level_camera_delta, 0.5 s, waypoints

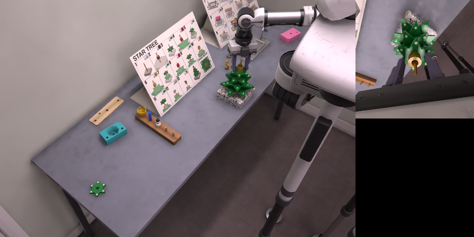R 256 969 1101, 2 99 -11, 99 0 15, 45. Base. Camera 1948, -1 77 64, 100 1 0

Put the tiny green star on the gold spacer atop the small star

R460450460502487501511 B500500500
